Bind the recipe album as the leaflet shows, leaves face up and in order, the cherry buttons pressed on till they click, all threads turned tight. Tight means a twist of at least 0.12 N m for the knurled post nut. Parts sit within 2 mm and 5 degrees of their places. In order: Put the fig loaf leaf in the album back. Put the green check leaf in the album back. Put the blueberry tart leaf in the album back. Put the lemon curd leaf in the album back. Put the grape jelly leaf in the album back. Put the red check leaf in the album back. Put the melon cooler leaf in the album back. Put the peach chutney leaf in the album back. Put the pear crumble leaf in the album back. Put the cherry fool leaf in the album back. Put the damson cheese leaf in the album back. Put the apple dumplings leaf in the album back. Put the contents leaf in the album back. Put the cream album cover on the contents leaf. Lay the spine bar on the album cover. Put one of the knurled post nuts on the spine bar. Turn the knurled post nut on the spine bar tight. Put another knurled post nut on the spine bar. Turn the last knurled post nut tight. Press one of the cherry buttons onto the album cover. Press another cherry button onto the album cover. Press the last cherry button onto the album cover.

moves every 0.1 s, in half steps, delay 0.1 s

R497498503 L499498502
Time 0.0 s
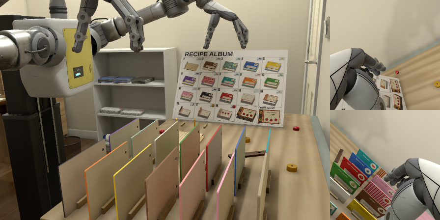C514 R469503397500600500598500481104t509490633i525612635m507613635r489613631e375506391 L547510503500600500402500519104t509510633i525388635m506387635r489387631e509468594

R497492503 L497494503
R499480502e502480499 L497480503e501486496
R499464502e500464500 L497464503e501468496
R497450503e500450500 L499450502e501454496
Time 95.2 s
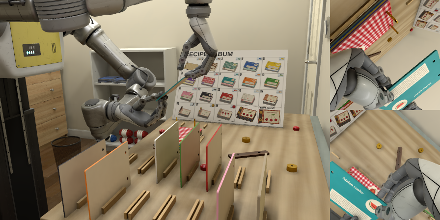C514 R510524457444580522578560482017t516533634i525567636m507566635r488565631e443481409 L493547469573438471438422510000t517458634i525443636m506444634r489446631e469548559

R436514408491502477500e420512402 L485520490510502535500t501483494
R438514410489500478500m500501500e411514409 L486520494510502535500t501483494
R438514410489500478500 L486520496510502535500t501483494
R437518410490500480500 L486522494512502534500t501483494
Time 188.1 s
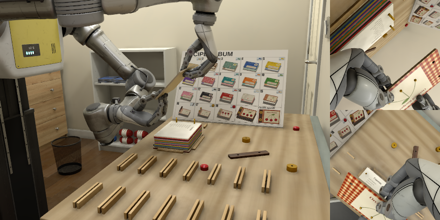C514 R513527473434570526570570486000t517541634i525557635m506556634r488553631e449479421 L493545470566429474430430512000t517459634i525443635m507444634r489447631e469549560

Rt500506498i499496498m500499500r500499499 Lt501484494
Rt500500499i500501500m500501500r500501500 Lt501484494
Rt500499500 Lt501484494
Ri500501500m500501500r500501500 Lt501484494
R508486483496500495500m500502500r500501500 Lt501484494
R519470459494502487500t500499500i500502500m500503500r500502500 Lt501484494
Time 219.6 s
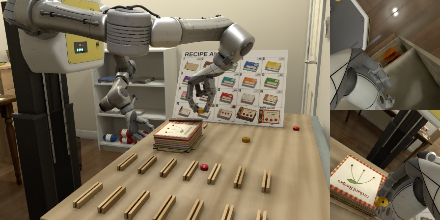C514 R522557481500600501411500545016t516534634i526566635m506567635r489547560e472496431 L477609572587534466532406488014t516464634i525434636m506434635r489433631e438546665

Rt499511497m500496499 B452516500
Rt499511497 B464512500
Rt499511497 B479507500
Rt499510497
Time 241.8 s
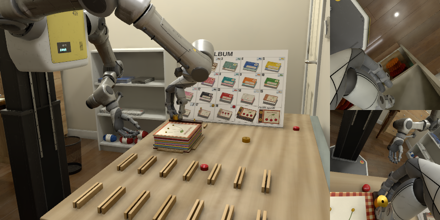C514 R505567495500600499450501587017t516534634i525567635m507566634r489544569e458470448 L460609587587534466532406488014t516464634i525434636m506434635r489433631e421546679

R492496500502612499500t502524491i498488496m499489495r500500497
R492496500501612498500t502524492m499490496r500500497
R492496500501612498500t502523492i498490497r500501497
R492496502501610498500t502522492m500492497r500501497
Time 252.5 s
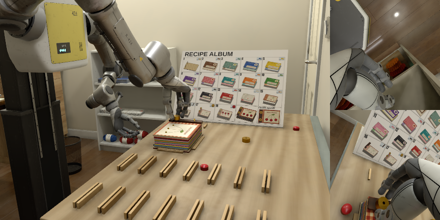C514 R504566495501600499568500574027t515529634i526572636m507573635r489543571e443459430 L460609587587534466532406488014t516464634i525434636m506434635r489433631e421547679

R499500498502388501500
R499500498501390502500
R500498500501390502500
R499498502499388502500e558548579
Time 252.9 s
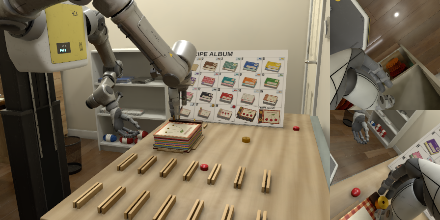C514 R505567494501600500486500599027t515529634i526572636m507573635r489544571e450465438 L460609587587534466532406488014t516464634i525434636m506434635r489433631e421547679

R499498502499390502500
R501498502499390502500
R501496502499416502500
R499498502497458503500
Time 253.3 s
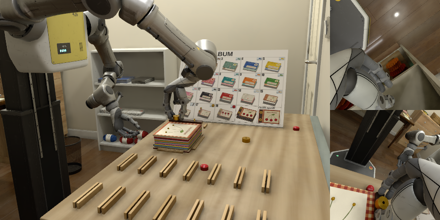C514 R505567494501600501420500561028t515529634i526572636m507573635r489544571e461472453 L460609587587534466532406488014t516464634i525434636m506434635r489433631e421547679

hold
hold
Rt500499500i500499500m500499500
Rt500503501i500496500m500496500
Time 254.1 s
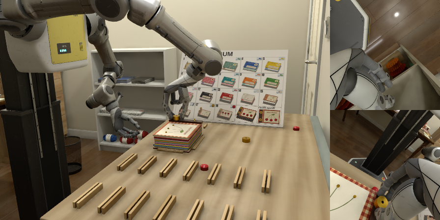C514 R505567495500600499411500545020t515531635i526567636m507568636r489544571e463473459 L460609587587534466532406488014t516464634i525434636m506434635r489433631e421547679

R496498499500582500500t501513496i499493497m500495497r500500497
R495498497500606500500t501511497i499494498m500496498
R493496498502612499500t501513497i499492498m500496499r500500497
R493496498502612499500t501516495i499491497m500495498r500500497
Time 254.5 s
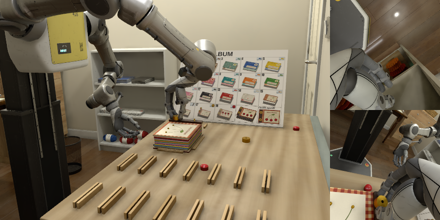C514 R505567495500600499442501581016t516534634i526567635m507566634r489544569e457471447 L460609587587534466532406488014t516464634i525434636m506434635r489433631e421547679

R493496498502612499500t501519494i498490497m500494498r500500497
R494498500501612498500t501520493r500500497
R494496500501610498500t502521493i498488497m499493497r500501497
R494496502501610498500t501520493i499489496r500501497
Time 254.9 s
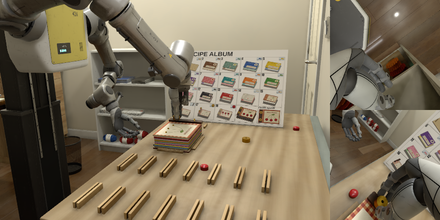C514 R505567495499600499517501599016t516534634i525567635m507565634r489544565e446465432 L460609587587534466532406488014t516464634i525434636m506434635r489433631e421547679

R494498502501610498500t501519494r500501497
R493498504501602498500t501518495i498490497m500494498r500501498
R495496504499594498500t501517495m500495498
R495496504499586498500t501517495r500501499e523488531
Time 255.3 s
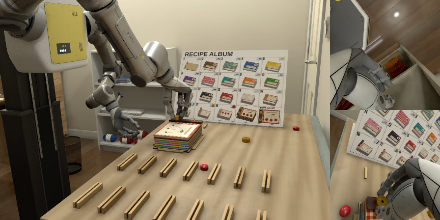C514 R505567494500600500580500560015t516534634i526567635m506565634r489545561e443457431 L460609587587534466532406488014t516464634i525434636m506434635r489433631e421547679

R495498504499580498500t500515495i498491497m500496498e520512517
R495498504500576500500t500514496i499492498m500497499e518526511
R495498504498578501500t500512497i499493498
R497498505498582501500t500511497m500497499
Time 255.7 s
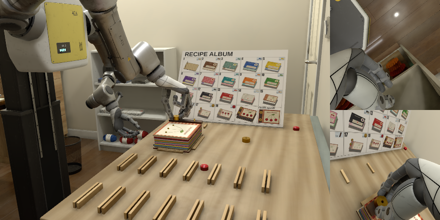C514 R505566494500600501600500506016t516534634i526567636m506565634r489546560e446457435 L460609587587534466532406488014t516464634i525434636m506434635r489433631e421547679

R497498505498588501500t499510497e547508561
R499498504498598501500t499510497m500498499
R499498504496606501500t499509497i499494498e552510581
R499498504496610501500t499510497
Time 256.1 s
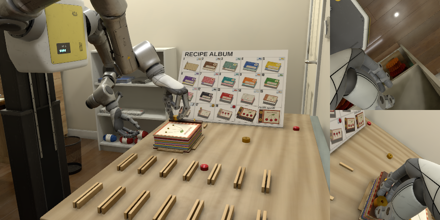C514 R505567494500600501584501446016t516533634i526567636m506565634r489546560e454460444 L460609587587534466532406488014t516464634i525434636m506434635r489433631e421547679

R499498504496604501500t499511497e542522573
R497498505498568501500t500513496i499494498m500497499
Rt500514496i498492498
Rt499514496m500496498
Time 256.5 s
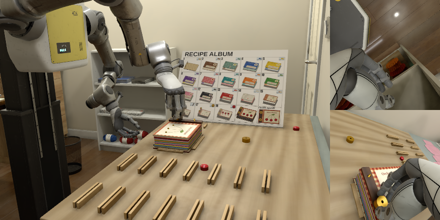C514 R504567495500600501533501406016t516534634i526567636m506565634r489546560e461463457 L460609587587534466532406488014t516464634i525434636m506434635r489433631e421547679

Rt499514496i498490497m500495498
Rt499510498i499493498m500496499
Rt500503499i500497499m500499500
R500498500500492500500t500499500i500501500m500501500
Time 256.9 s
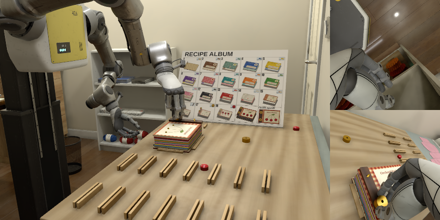C514 R504567495500600500531500405016t516534634i526568636m506565635r489546560e462464457 L460609587587534466532406488014t516464634i525434636m506434635r489433631e421547679

R500498500500456500500
R500498500500418500500t500499500i500501500m500501500e475480455
R496498499502396499500i500501500m500501500
R496498499502392499500t500497500i500503500m500503500e457482431
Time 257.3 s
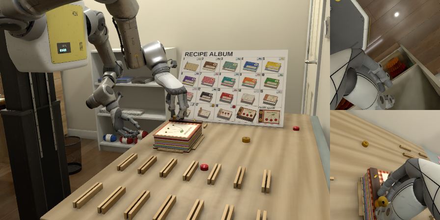C514 R505567495499600499564500423020t516532634i526569636m506568635r489546560e459462453 L460609587587534466532406488014t516464634i525434636m506434635r489433631e421547679

R496498499502390499500t499496500i500504500m500504500
R496498499502390499500e445490424
R495500497504390499500i500502500r500499504
R497498497504390499500r500499506e446498436
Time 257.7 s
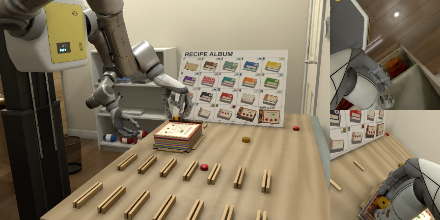C514 R505566495499600498599501490028t515528634i526573636m506572635r489546560e450458440 L460609587587534466532406488014t516464634i525434636m506434635r489433631e421547679

R496498495504392499500m501501500r500499506
R497498497502392501500r500499506
R497500497502390501500r500499505
R498498499502396501500
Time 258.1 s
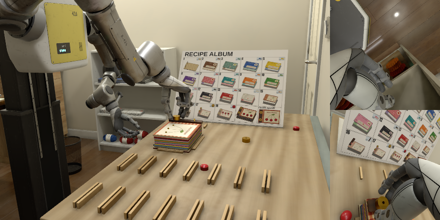C514 R504566495500600499579501561029t515528634i526573636m507573635r489544569e442458430 L460609587587534466532406488014t516464634i525434636m506434635r489433631e421547679

R497498497502434501500r500499502
R498498499502474501500
hold
hold
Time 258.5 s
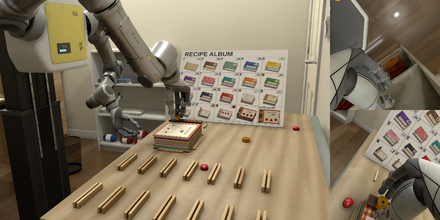C514 R504566495500600500549500587029t515528634i526573636m507573635r489543571e443459431 L460609587587534466532406488014t516464634i525434636m506434635r489433631e421547679

Rt500502500i500496499m500499500
Rt501505500i500493499m500495500
R499498498500502500500t501505500i500494500
R498498499500508500500t501505500i500496500m500495500
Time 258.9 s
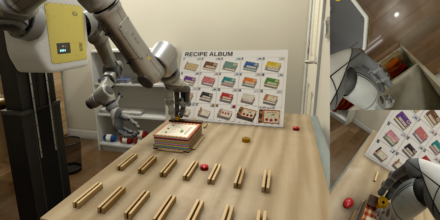C514 R504566495500600500550500587024t515530634i526570635m507571635r489543571e443460431 L460609587587534466532406488014t516464634i525434636m506434635r489433631e421547679

R498498501500542500500t500505499m500498500
R498498501500578500500t501516495i498493497m499493497r500501497
R496498501499592498500t503527490i498488496m499489495r500500497e498492499
R496498501499586498500t502523491i498490496r500500497
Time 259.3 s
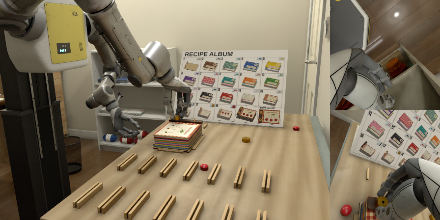C514 R504567495499600500577501564017t516534634i526566635m507568635r489544570e442459430 L460609587587534466532406488014t516464634i525434636m506434635r489433631e421547679

R498496501499580498500t502522492i498489496m500488495r500500497
R498496501498576501500t501521493i498490497m500489495r500500497e525498528
R498496501498572501500t501520493r500500497e531496537
R498496501498572499500t501519494i498491497m499490496r500501497
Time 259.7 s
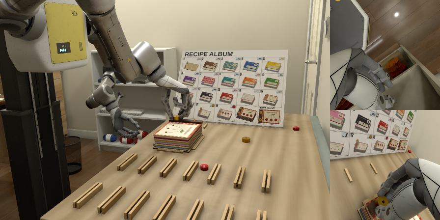C514 R504567495499600501599501513016t516535634i526566635m507568635r489544566e444458432 L460609587587534466532406488014t516464634i525434636m506434635r489433631e421547679

R498496501498576499500t501518494r500501497e539504547
R498498501498580499500t501517495i499492498m500491497r500501497e544504558
R498498501498590501500t500516495r500501497
R498496501498600501500t500516495i499493498m500492497e548508572
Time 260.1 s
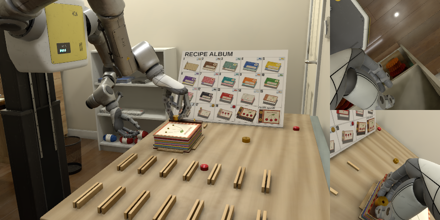C514 R505567495500600501592500460016t516534634i526566635m507567635r489545562e451459441 L460609587587534466532406488014t516464634i525434636m506434635r489433631e421547679

R498498501498604501500t500515496i498494498r500501499
R498498501496598501500t500513496i498495498m500493497r500501499e541518569
R496498501496564501500t500512496m500494497
Rt500512496
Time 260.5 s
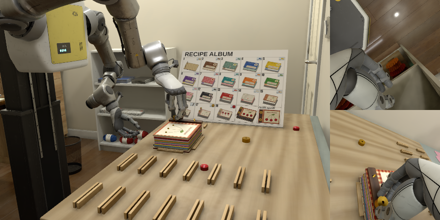C514 R505567495500600501546501411016t516534634i525566635m507568635r489546560e460462453 L460609587587534466532406488014t516464634i525434636m506434635r489433631e421547679

Rt500511496
R496496499500500500500t499509498i499495499m500494498
Rt499508498i499496499m500495498
Rt500503499i500499499m500498499
R496498499500492500500t500500499i500500499m499500500
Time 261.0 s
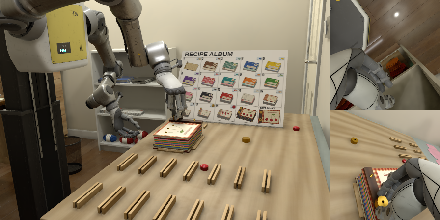C514 R505566495500600500541500409017t516534634i526566635m507568635r489546560e461463456 L460609587587534466532406488014t516464634i525434636m506434635r489433631e421547679

R498498499500454500500t500499500i500501500m500501500
R498498499500412500500e470482448
R495496497502390499500t500499500i500501500m500501499
R495498497502384499500t500498500i500503500m500503500e448482421
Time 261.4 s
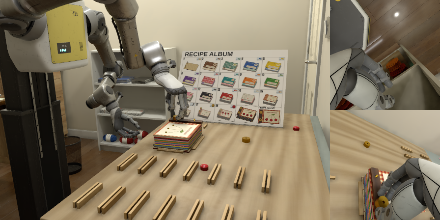C514 R505567495499600499567500425021t516532634i526568635m507569635r489546560e458461451 L460609587587534466532406488014t516464634i525434636m506434635r489433631e421547679

R495500497502382499500t500497500m500503500
R498498499504382499500i500503500r500499501e441492425
R497498497504384499500r500498505
R497496497504382499500t500499500r500499507
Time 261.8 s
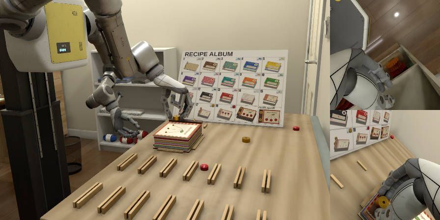C514 R505567495500600499600500497026t515530634i526571635m507573635r489546560e448458437 L460609587587534466532406488014t516464634i525434636m506434635r489433631e421547679

R496498495502382501500i500501500r500500507
R498498494502382501500r500499506
R499498496502384501500
R499498498502384501500t500499500e527530521
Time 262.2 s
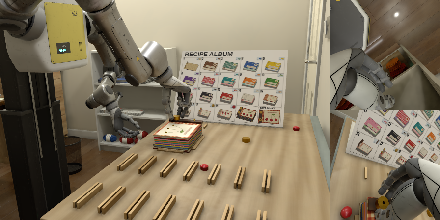C514 R504567495500600499570501572027t515529634i526573635m507573635r489545569e442458430 L460609587587534466532406488014t516464634i525434636m506434635r489433631e421547679

R498498499502384501500r500500501
R499498498501384502500r500500501
R499496498501382502500
R500498500501384502500e560548576
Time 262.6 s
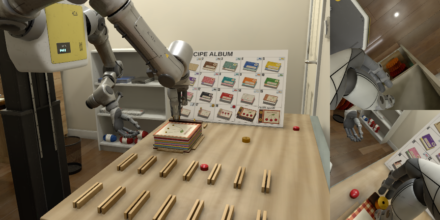C514 R504567495501600500495500600028t515528634i526573635m507573635r489544571e449464437 L460609587587534466532406488014t516464634i525434636m506434635r489433631e421547679

R498498501499384502500
R498498501497392503500
R498496501497430503500
R498496501499470502500
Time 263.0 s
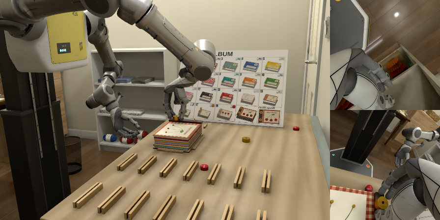C514 R505567495501600501425500566028t515528634i526573635m507573635r489544571e460471452 L460609587587534466532406488014t516464634i525434636m506434635r489433631e421547679

hold
hold
Rt500501500i500499500m500498500
R498500501500502500500t501504500i500496500m500495500
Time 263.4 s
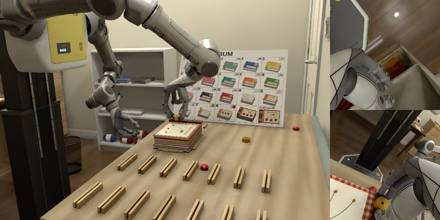C514 R505566495500600500417500555028t515528634i526573635m507573635r489544571e462472456 L460609587587534466532406488014t516464634i525434636m506434635r489433631e421547679

Ri500496500
R498498499500508500500i500496500m500495500
R498498499500538500500t500498500i500496500
R497498497500570500500t500506499m500497499r500500499
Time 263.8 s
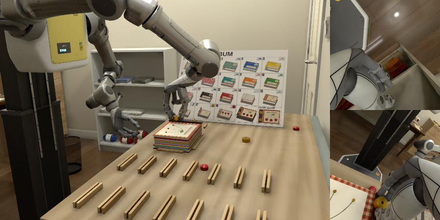C514 R505566495500600500418499557021t515531634i526569635m507568635r489544571e462472455 L460609587587534466532406488014t516464634i525434636m506434635r489433631e421547679

R495498497499590498500t502519494i498493497m499493496r500500497
R495498497499592498500t503530489i498488495m499488494
R496496499502586499500t503528489i498487495m499487494r500500497
R496496499502578499500t503528489i498486495m500487494r500500497
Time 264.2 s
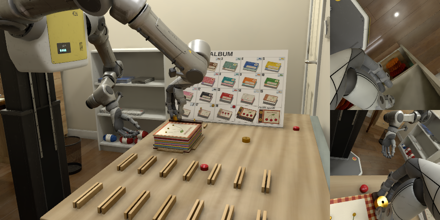C514 R505567495500600499460501592016t516534633i525566635m506565634r489544569e454469443 L460609587587534466532406488014t516464634i525434636m506434635r489433631e421547679

R494496500502564499500t502528489r500500497
R494496500502552499500t502527490m500488495r500500497
R494496500502546499500t502525491i498487496r500501497
R494496500501546498500t501523491i498489496m499489495r500501497
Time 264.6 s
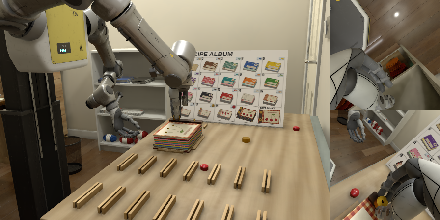C514 R505567495499600499506501600015t516534633i526566635m507565634r489544565e447466434 L460609587587534466532406488014t516464634i525434636m506434635r489433631e421547679

R494496500501544498500t501521493m499490496r500501497
R494496502500544500500t501520494i498490497m499491496r500501498
R494496502500544500500t500519494m500491496r500501498
R494496502500544500500t500518494i499491497r500501499
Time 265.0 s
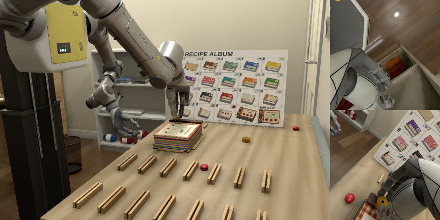C514 R505567494500600500533500594016t516534633i526567635m506565635r489545562e443463430 L460609587587534466532406488014t516464634i525434636m506434635r489433631e421547679

R494498502500544500500t500518494m500492496
R494498502500542500500t500517494i498492497
R494496502499528498500t500517495
Rt500518494m500490496
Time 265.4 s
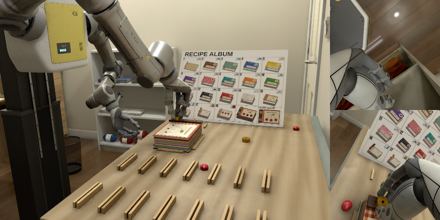C514 R505567494499600500560501580016t516534634i526566635m507566635r489546560e442460430 L460609587587534466532406488014t516464634i525434636m506434635r489433631e421547679

R498498499t500517495i499493498r500501500
Rt499515495i499494498m500490496
Rt500518494i499492498m499489496
Rt499513496i499495499m499491497
R498496499500504500500t499513496
R498498499500516500500t499513496i499495498m500491496
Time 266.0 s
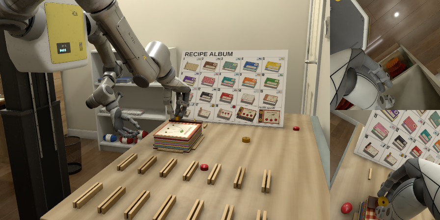C514 R504567495500600499567500575016t516534634i525566635m507567635r489547560e442459430 L460609587587534466532406488014t516464634i525434636m506434635r489433631e421547679

R498498499500528500500t499512496
R498498499500534500500t499514496m500490496
R498498499500534500500t499516495i499494498m499488495
R498498499500524500500t499520493i499493497m499486494
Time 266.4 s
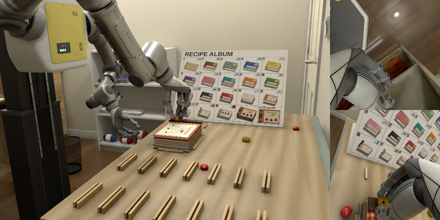C514 R504567495500600500578500563016t516534634i526565635m507568635r489547560e442457430 L460609587587534466532406488014t516464634i525434636m506434635r489433631e421547679

Rt499520493
Rt499520493i498493498
Rt499520493
Rt499520493
Rt499520493
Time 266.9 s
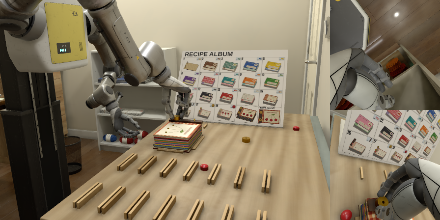C514 R504567495500600500584500555015t516535633i526565635m507568635r489547560e443456431 L460609587587534466532406488014t516464634i525434636m506434635r489433631e421547679

R498498499500506500500t499519493
R498498499500534500500t499519494i499494498
R498498501500562500500t499518494
R498496501499578498500t499518494e517514514
R498496501499580498500t498518494i498495498m499487494e514534506
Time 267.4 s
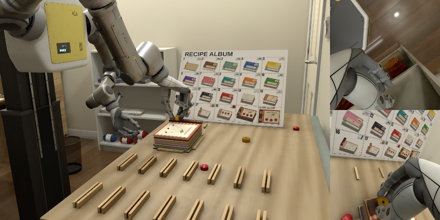C514 R505567495499600500593500536015t516535634i526565635m507567635r489547560e444455433 L460609587587534466532406488014t516465634i525434636m506434635r489433631e421547679

R496498499498574501500t498518494
R496498499498566501500t498517494
R497498497498556499500t498517494
R496500495498550499500t498517494
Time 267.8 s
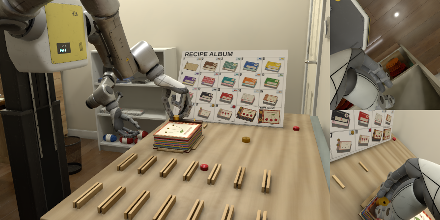C514 R505566495500600501599501486015t516535633i526564634m507568635r489547560e448460436 L460609587587534466532406488014t516464634i525434636m506434635r489433631e421547679

R496500495498546501500t498518494m499485494e526502534
R495498497498542501500t498519493m498485493
R495498497498528501500t498519493
Rt498519494m498484493
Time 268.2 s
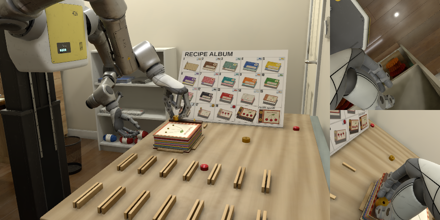C514 R505566495500600500589500455015t516535633i525564634m508568636r489547560e453461442 L460609587587534466532406488014t516464634i525434636m506434635r489433631e421547679

Rt498519493i499494498
Rt498519493i498493498
Rt498519493
Rt498518493
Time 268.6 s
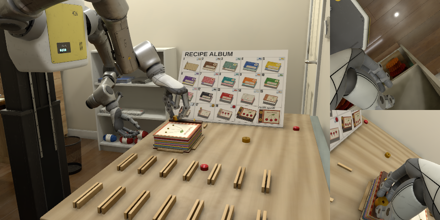C514 R505566495500600500587500450015t516535633i526565634m506567635r489547560e453461443 L460609587587534466532406488014t516464634i525434636m506434635r489433631e421547679

R498498499500504500500t498518494
R498498499500516500500t497518494i498494498m500486494
R498498499500528500500t497518494
R496498499500536500500t497518494e515504523
R496498499500536500500t497518494
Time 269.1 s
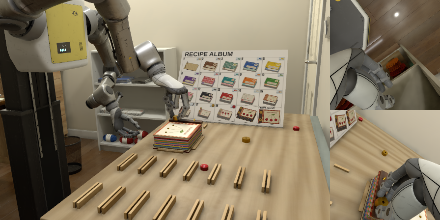C514 R505566495500600500582500442015t516535633i526565634m506567635r489547560e455462445 L460609587587534466532406488014t516464634i525434636m506434635r489433631e421547679

R496498499500524500500t497517494m499487494
Rt497517494i499495499
Rt497518494i499495499m500485493
Rt497519494m500484493
